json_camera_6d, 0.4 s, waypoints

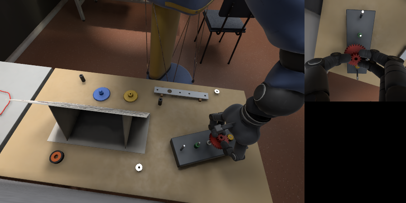R 234 130 519, -5 53 85, -21 -83 51, 16, tips 0 -22 158, 15 18 159, -15 17 160. Base. Camera 1472, 4 -53 -85
{"arm": {"position": [0.234, 0.130, 0.519], "rotation": [-0.976, 0.154, -0.154, -0.212, -0.834, 0.510], "gripper": 0.016, "thumb": [0.000, -0.022, 0.158], "index": [0.015, 0.018, 0.159], "middle": [-0.015, 0.017, 0.160]}, "base": [0.000, 0.000, 0.000]}

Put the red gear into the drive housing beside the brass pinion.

{"arm": {"position": [0.276, 0.116, 0.540], "rotation": [-0.974, 0.163, -0.158, -0.222, -0.832, 0.508], "gripper": 0.002, "thumb": [0.000, -0.017, 0.155], "index": [0.015, 0.014, 0.158], "middle": [-0.015, 0.013, 0.158]}, "base": [0.000, 0.000, 0.000]}
